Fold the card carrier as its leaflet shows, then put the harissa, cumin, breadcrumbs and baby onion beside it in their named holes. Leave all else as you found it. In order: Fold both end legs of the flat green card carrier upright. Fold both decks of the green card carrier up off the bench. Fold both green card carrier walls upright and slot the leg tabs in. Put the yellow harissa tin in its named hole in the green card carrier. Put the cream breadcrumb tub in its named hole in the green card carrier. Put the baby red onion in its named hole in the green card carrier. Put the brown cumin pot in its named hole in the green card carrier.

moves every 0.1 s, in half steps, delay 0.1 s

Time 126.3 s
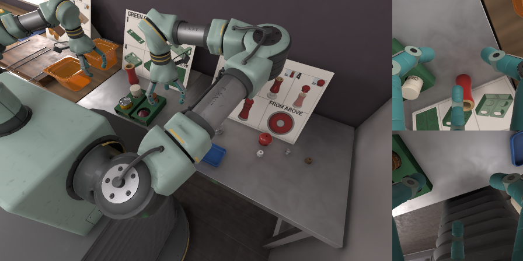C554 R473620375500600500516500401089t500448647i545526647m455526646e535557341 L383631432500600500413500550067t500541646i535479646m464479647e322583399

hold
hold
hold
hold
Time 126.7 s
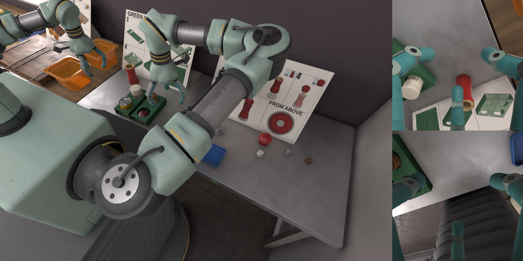C554 R473620375500600500516500401089t500448647i545526647m455526646e535557341 L383631432500600500413500550067t500541646i535479646m464479647e322583399

done
